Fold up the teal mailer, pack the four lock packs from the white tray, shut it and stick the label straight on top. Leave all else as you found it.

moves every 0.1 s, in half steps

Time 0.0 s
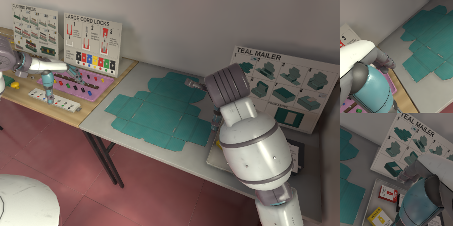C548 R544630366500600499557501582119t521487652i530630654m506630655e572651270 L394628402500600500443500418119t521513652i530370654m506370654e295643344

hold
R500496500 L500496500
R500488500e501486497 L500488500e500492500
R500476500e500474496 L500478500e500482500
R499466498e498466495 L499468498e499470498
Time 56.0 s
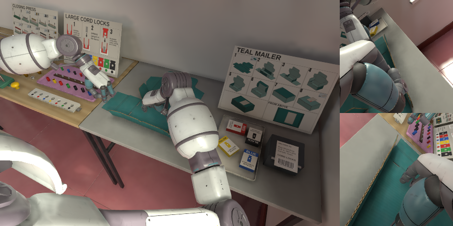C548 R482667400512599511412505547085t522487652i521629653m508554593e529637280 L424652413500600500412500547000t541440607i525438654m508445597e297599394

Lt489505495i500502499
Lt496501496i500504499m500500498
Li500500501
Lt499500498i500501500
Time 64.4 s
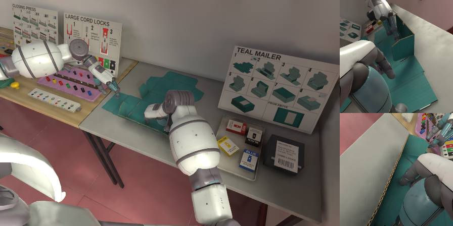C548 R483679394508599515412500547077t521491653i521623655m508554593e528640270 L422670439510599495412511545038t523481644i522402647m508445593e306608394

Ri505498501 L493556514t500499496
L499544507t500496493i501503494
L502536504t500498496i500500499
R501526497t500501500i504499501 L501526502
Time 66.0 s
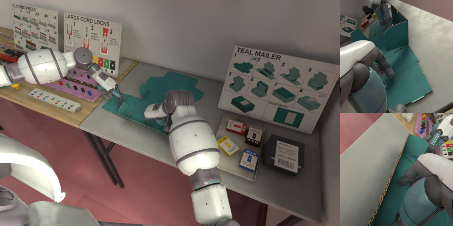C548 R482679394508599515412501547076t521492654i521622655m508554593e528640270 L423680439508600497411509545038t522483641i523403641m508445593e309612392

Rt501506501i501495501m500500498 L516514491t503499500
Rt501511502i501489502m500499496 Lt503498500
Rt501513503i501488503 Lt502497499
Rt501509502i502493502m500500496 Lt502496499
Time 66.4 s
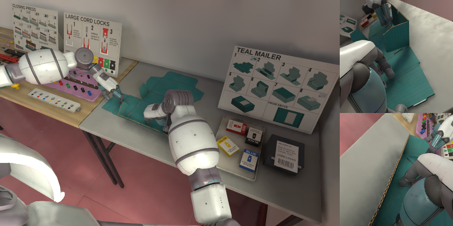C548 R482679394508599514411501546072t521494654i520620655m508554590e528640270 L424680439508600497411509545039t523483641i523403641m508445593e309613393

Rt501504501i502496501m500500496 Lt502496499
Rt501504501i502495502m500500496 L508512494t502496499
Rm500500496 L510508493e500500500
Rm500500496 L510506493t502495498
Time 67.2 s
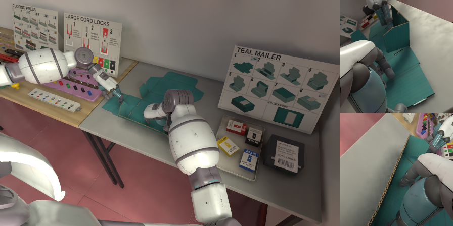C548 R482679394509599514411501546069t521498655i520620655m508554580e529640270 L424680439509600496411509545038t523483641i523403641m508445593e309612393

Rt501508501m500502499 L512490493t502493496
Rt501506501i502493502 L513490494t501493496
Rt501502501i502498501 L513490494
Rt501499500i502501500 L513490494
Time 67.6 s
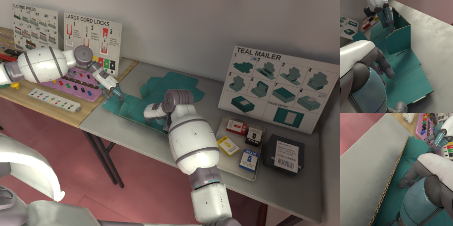C548 R482679394508599514411501546063t520502656i520615656m508556579e529640270 L424677439509600496411510545036t524480640i523403641m508445593e309611393

Rt501497499i502502500 L515490494
Rt501500500i502498501 L515488494
Rt501503500i502496501 L516488491t499495498
Rt501500500i502498500 L518488490
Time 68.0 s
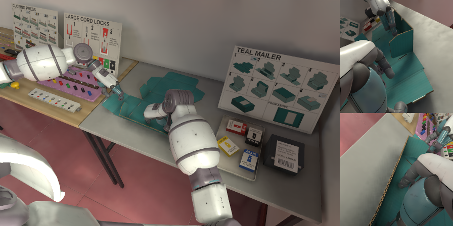C548 R482679394508599515411501546065t520501655i520616656m508556579e529640270 L425674438509600496411510545036t524480639i523403641m508445593e308610394

Rt501498500i502499501 L519490489
Rt501497500i502501500 L520490491t499494498
Rt501496499i502502500m500499501 L522490490
Rt501496499i502503500m500499503 L522492490
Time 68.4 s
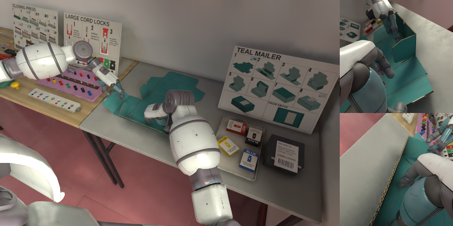C548 R482679394508599515411500546067t520499655i520618656m508556579e529640270 L427670437508600496411509545036t524481639i523403641m508445593e309609395

Rt501500500i502499501 L524494490
Rt501499500i502500500 L522496490
Ri502501500 L524498490t498493498
L522502490t498494499
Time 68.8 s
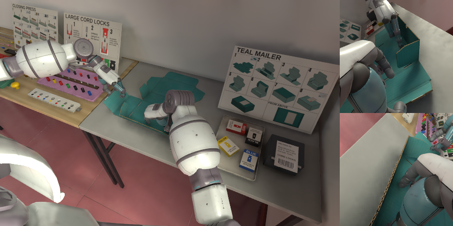C548 R483679394508599515411500546068t520498655i519618656m508555582e529640270 L429667436508600496411509545035t524479638i523403641m508445593e310609395

Rt501499499i502501500 L524502490
Rt501498499i502502500m500500502 L526502489
Rt501497500 L528504490t499496501
Rt501497500i502503500m500499503 L526506491t499497501
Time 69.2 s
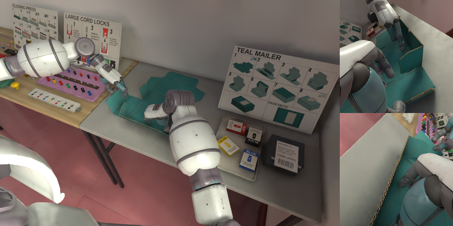C548 R483679393508599515411501546070t520497654i519619656m508555583e529640270 L433665434508600496411509545033t523478638i523403641m508445593e311609396

Rm500499503 Lt499498502
Rt501502500i503500500
Rt501506501i503496501m500501500 Lt499499502
Rt501508501i503494501m500500497
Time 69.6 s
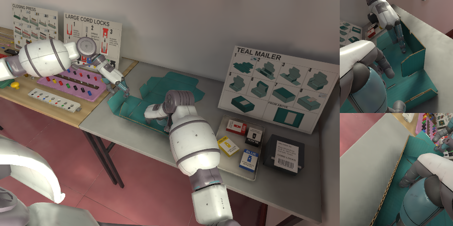C548 R483679393508599515411501546070t521495654i519617656m508554586e529640270 L435664433508600497411509545033t523478638i523403641m508445593e312609396

Rt501506501i502497501m500500496 Lt499500502
Rt501502500i502501500m500500496 Lt499500502
Rt501500500i502503500m500501497
Rt501498500i502504500m500501500
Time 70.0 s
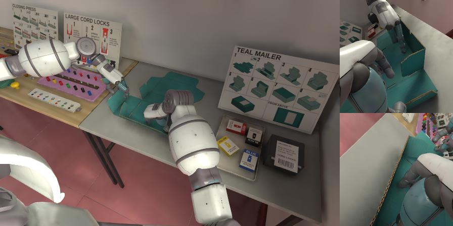C548 R482679394509599515411501546067t520498654i519616656m508555581e529640270 L434664433508600497411509545035t523480639i523403641m508445593e312609396

Rt501497499i502505499m500500502 Lt499498501
Rt501497499m500499504 L492506508495500493500e489500496
Rt501497500m500499505 L472496517493500488500e474496490
Rt501497500i502503500m500500504 L453508527491500484500t499497500e466502482
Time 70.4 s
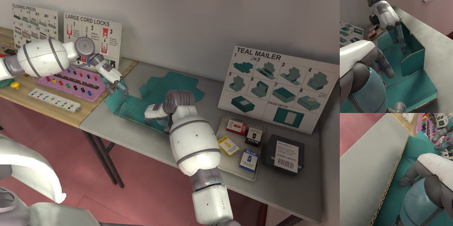C548 R483679393508599515411500546071t521495654i519620655m508554585e529640270 L433663434511599495411513545034t522479640i523403641m508445593e310608396

Rm500500503 L444528531492500486500t500501500
Rm500500503 L447554530492500486500t501502500
Rt500503501i502498501m500500501 L457564526492500486500
Rm500500497 L473566518491500484500
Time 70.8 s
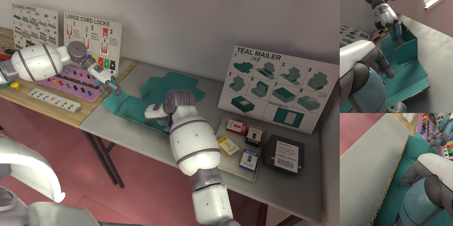C548 R483679393508599515411500546072t521494654i519619655m508554589e529640270 L422671439522597489413524544035t523480640i523403641m508445593e305612391

Rt500504501 L491564508490500482500
Rt500507501i502495501m500500496 L514548496492500486500
Rt500512501i502490502m500500496 L531526486e516518497
Rt501513502i503489502 L538502483501500502500e511500506
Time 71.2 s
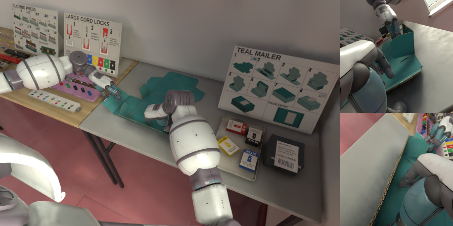C548 R482679394508599515411501546068t520497654i519617656m508554583e529640270 L424679438531594485416535542035t523480640i523403641m508445593e308618388

Rt501509502i502493502m500500497 L532494484503500507500
Rt502503501i502498501m500501497 L527488488504500509500
Rt501499500i502502500 L521486493505500511500
Ri502500500 L521476493503500507500
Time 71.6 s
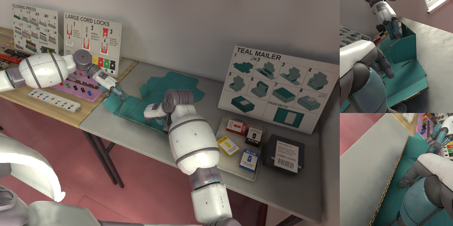C548 R482679394509599514411501546063t520502655i519617656m508555580e528640270 L429677435525596487414528543035t523480640i523403641m508445593e309616390

Ri502500500 L523456492501500502500
L530444489498500496500
L538438483e506486513
Rt502498499 L551440478497500497500t500500499e514486516
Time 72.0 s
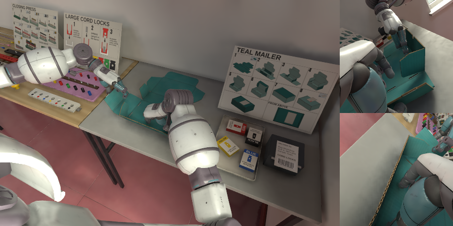C548 R482679394509599514411501546064t520501655i519616656m508555579e528640270 L435666433526596488414528543036t523481640i523403641m508445593e309614392

Ri502502500 L560442474e521488519
Rt502497500m500500501 L566454471t500499499e529496516
Rt502496500i502503500m500500502 L566462471498500496500e532502514
Rt501495499i502504499m500499503 L568472470498500495500e536508508
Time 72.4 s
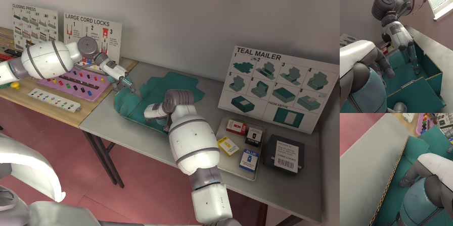C548 R483679394508599514411501546068t521498655i519618656m508555580e529640270 L447655426527595487415530543036t523481639i523403641m508445593e315612396

Rt500499499i502500500m500499503 L567484468496500495500t500499500e538512507
Rt501502500i502496501m500500501 L566496471496500495500t500499500e541516504
Rt501501500i502498501m500501499 L564508472498500495500e540520502
Rt501500500i502499501 L547510482t500499500
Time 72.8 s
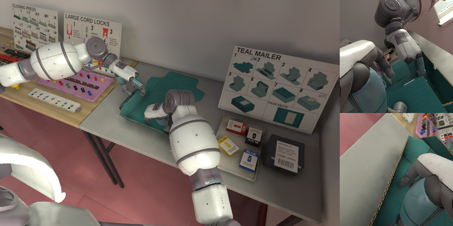C548 R483679394508599515411501546070t520497654i519619655m508555582e529640270 L461653420530594485416533542035t523480639i523403641m508445593e323615397

Rt501499500i502501500m501500500 L523508492
Rt501498500m500499502
Rt501497500i502503500m500499504
Rm500500504
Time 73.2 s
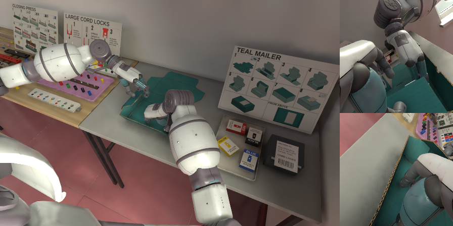C548 R483679394508599515411501546070t521496654i519619656m509554584e529640270 L463653418530594485416534542035t523479639i523403641m508445593e325616397

Rm500500504 Lt500500501
Rt500501500i502500500 Lt500501501
Rt500502500i502498501m500500499 L501506506
Rt501501500i503499501m500500497 L501508506
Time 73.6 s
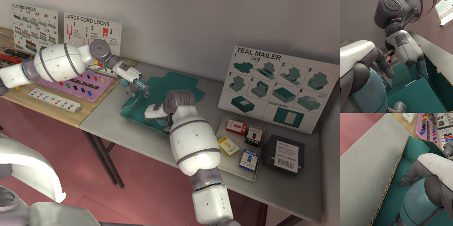C548 R483679393508599515411500546072t521495654i519620655m509554587e529640270 L463653418530594485416534542035t523479640i523403641m508445593e325616397

Rt501500500i503500500
Rm500500499 Lt500501500
Rt501499500i502502500m500500502
hold
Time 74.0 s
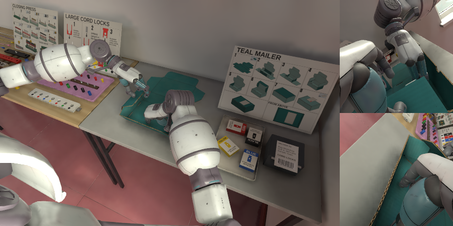C548 R483679394508599515411501546072t521494654i519618656m509554585e529640270 L463654419530594485416534542035t523480640i523403641m508445593e325616397

Ri502504499m500500503 L502492504
Ri502502500 L500452504t500501500
R502514505t500501500i502501500 L494416501t500501500
R513478520i502501500m500500499 L479412487e471462513
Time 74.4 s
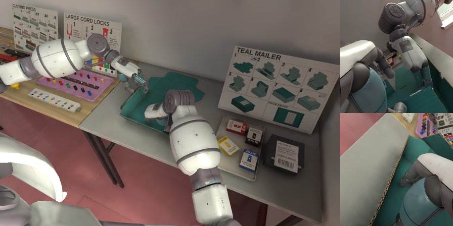C548 R483679394508599515411501546072t521494654i519619655m509554588e529640270 L463647419531594485416534542036t523481640i523403641m508445593e324613398

R527436536t500501500m500500498 L462442469e452470499
R538402547t500497499i500505499m500500502 L443490451t500499500e432488480
R544404546495500498500t500496499m500500506 L434532433500500500500e423504464
R558426553493500503500 L441556419506502504500e427510462
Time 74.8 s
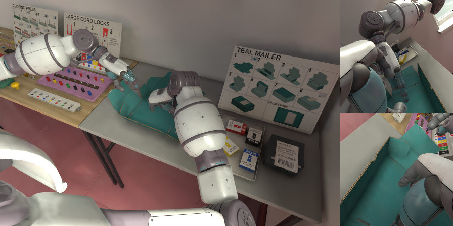C548 R490664402511599512411504546074t521493653i521621655m509554590e532634281 L453640409530594486416533542036t523480640i523403641m508445593e311609396

R575444567492500506500 L463554411518504507500e447502473
R588472575489500509500 L497552403532506514500
R593492577488500512500 L527546397545508518500
R595500576488500512500 L546538397553510521500
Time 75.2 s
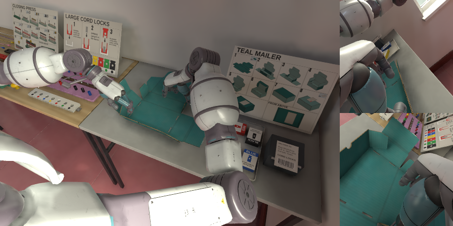C548 R506656416504600505411502545076t521492653i521622655m509554593e534626297 L450650391522597506415516551035t523480640i523403641m508445593e307610393

R582500567489500509500 L548530409550508520500
R548498540 L531516447531504511500
hold
R497502499501500497500
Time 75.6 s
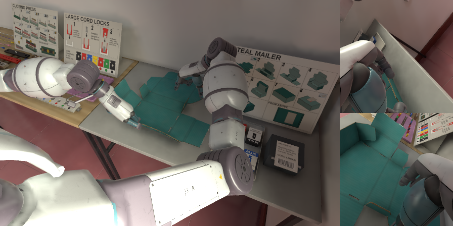C548 R517655425499600499411500545076t521492653i521622655m509554593e533619308 L457654380514595528416496555035t523480640i523403641m508445593e318613396

hold
hold
R502506499
R502506499 L502502499501500502500
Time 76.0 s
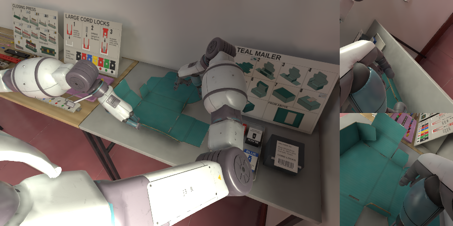C548 R517655425500600500411500545076t521492653i521622655m509554593e533620308 L456654380514595527417497555035t523480640i523403641m508445593e318613396

R503506501
R503506501 L500500496
hold
hold
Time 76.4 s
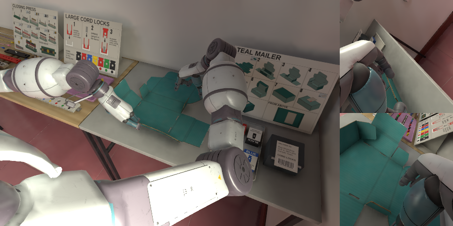C548 R517656425500600500411500545076t521492653i521622655m509554593e533620308 L456654380514595528417496555035t523480640i523403641m508445593e318613396

hold
Li500500501
Lt501505505i500493507m500500509
Lt501516511i502482512m499489534
Lt499525512i504475510m498455555
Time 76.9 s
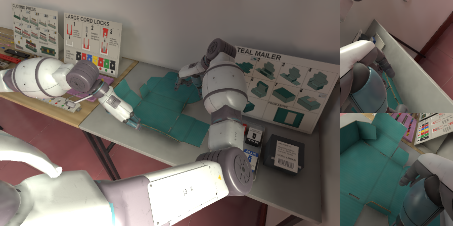C548 R517656425500600500411500545076t521492653i521622655m509554593e533620308 L456654380514595528417496555048t524487646i523393650m508445608e318613396

Lt497525506i506477504m498429547
Lt499517501i503487500m499439523
Lt500508499i503495499m499471502
Lt500503499m500490499
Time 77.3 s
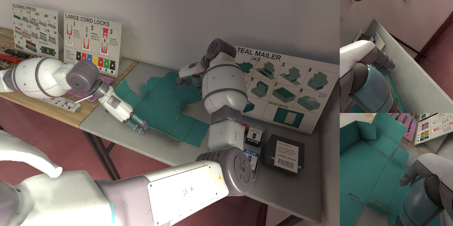C548 R517656425500600500411500545076t521492653i521622655m509554593e533620308 L456654380514595528417496555119t522513652i528371654m506374655e318613396

Lt499501500m500496500
hold
hold
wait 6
R502522499t500502500i500501500 L519540494
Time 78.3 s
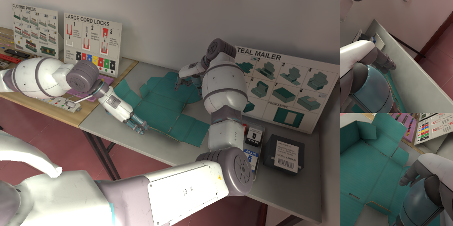C548 R517656425500600500411500545076t521492653i521622655m509554593e533620308 L456654380514595528417496555119t521514652i530373655m506370655e318613396

R504542498t500506500i500497500 L540578487
R502554499t500509500i500493500 L552602484
R503540501t500510500i500491499 L551590493
R500532500t500510500i500491499 L541574504
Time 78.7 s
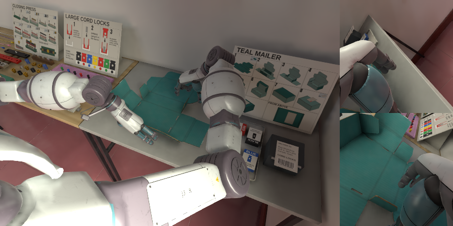C548 R518664425500600500411500545063t521501653i521615655m509554593e531622307 L465671378513595527417496555119t521514652i530373655m506370655e326623392

R497530499t500510500i500491500 L530556518
R496528502t500511500i500490500 L521532528
R495526502t500504500i500495500 L517516530
R489516505t500503500i500496500 L511504521
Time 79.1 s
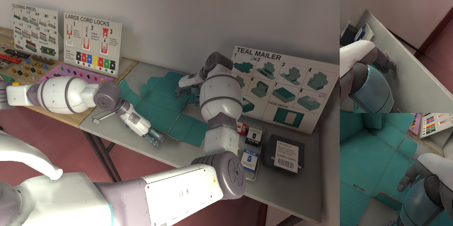C548 R517670425500600500411500545045t521513653i521603655m509554593e529624307 L470678382514595527417496555119t521514652i530373654m506370655e331625391

R484506509t500503500i500495500
R486500508t500504500i500495500 Li500496499
Rt500504500i500495500
Rt500504500i500495500 Li500496499
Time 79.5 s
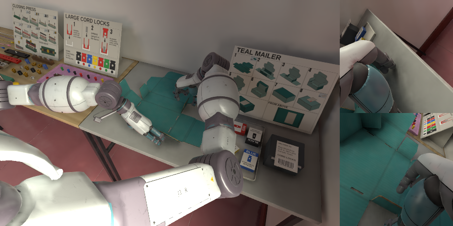C548 R515671426500600500411500545040t521516653i521599655m509554593e528624308 L471679383514595527417497555119t521514652i530371654m506370655e331625392

Rt500504500i500495500
Rt500504500i501495500 Li501499500
Rt500504500i501495500
Rt500504500i500495500 L500502500
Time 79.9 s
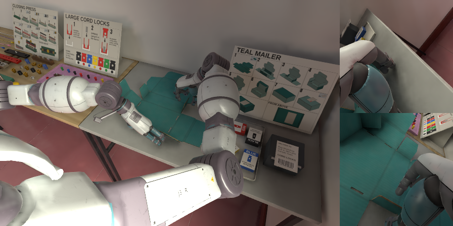C548 R515671426500600500411500545032t521521653i522593655m509554593e528624308 L471679383514595527417496555119t521514652i530369653m506370655e331625392

R498498501t500504500i500495500
R496494500t500504500i500495500 Li501500500
Rt500504500i500495500
R500498500t500504500i500495500 Li501501500
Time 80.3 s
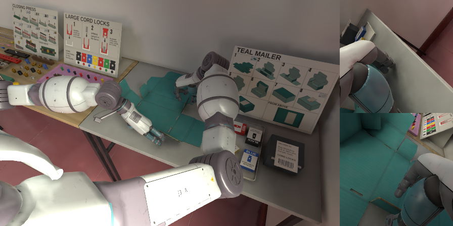C548 R514670426500600500411500545024t521526653i522586655m509554593e528624308 L471679383514595527417497555119t521514652i530369653m506370655e331625391

Rt500505500i501495500
Rt500505500i501495500 Li501501501
Rt500505500i501495500 Li501502501
Rt500505500i500495500
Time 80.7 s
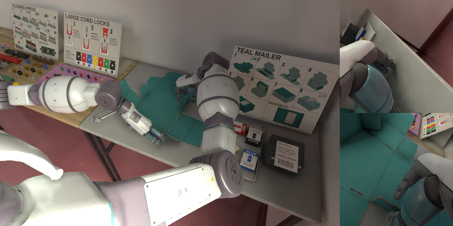C548 R514670426500600500411500545015t521532653i524579655m509554593e528624308 L471679383514595527417497555119t521514652i530369653m506370655e331625391

Rt500505500i500495500
Rt500505500i500495500 Li501502501
Rt500505500i501495500
Rt500505500i501495500 Li501503501
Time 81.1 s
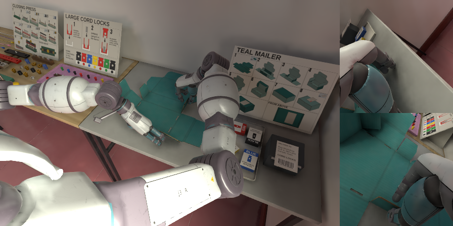C548 R514670426500600500411500545006t522538653i524573655m509554593e528624308 L471679383514595527417497555119t521514652i530370653m506370655e331625391

Rt500505500i501495500
Rt500505500i501495500
Rt500506500i500495500
Rt500506500i500496500
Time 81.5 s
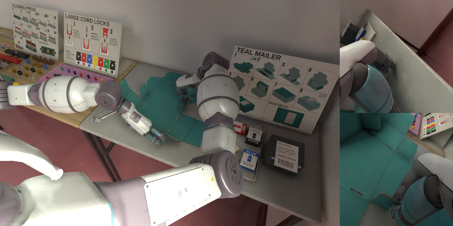C548 R514670426500600500411500545000t522544654i525567655m509554593e528624308 L471679383514595527417497555119t521514652i530370653m506370655e331625391

Rt500506500
Rt500507497i501492497m500500499 Li500503500
Rt502521491i504477490m500500496
Rt504533484i507465482 Li500504501
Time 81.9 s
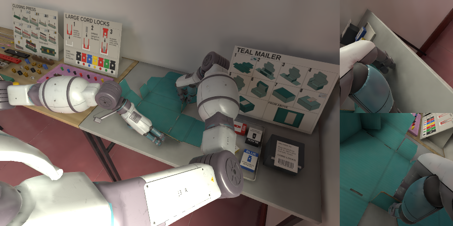C548 R514670426500600500411500545000t522547653i526565655m509555591e528624308 L471679383514595527417497555119t521514652i530370653m506370655e331625391

Rt505537482i507463479m500500496 Li500508503
R499498498m500500496
R498494495t505535483m500500496 Li500510503
R493490490m500500496 L501504506i501509502
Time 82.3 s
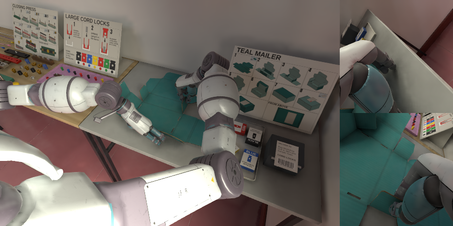C548 R514670426500600500411500545000t521548652i525564655m509555586e529624308 L471678383515595527417497555119t521514652i529373654m506370655e331625391

R491488484m500500496 L503504512i501509502
R488488477 L505506515
R486488473m500500496 L505506517i500508502
R483490472 L507506516i500508502
